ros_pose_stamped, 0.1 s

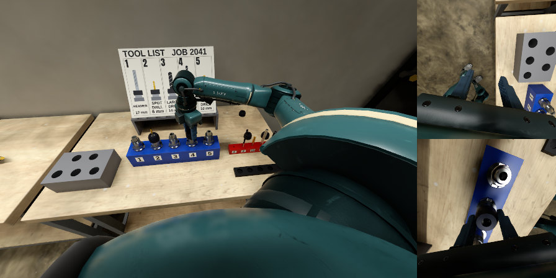R 455 -263 942, 0 0 -100, -100 4 0, 41. L 492 266 1052, 0 0 -100, 64 -77 0, 50. Base. Head -40 46. Camera 90 -52 1335, 53 -45 -72, -64 -76 0
right_pose: {position: {x: 0.4551, y: -0.2634, z: 0.9425}, orientation: {x: 0.691, y: -0.723, z: 0.001, w: 0.001}}
right_gripper: {position: 0.0410}
left_pose: {position: {x: 0.4925, y: 0.2665, z: 1.0520}, orientation: {x: -0.940, y: -0.342, z: -0.001, w: 0.000}}
left_gripper: {position: 0.0499}
base: {forward: 0.0000, left: 0.0000, turn_left: 0.000}
head: {pan: -0.700, tilt: 0.798}

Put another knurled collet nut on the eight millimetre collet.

right_pose: {position: {x: 0.4558, y: -0.2642, z: 0.9406}, orientation: {x: 0.598, y: -0.801, z: 0.001, w: 0.001}}
right_gripper: {position: 0.0311}
left_pose: {position: {x: 0.4928, y: 0.2662, z: 1.0518}, orientation: {x: -0.940, y: -0.342, z: -0.001, w: 0.000}}
head: {pan: -0.699, tilt: 0.798}
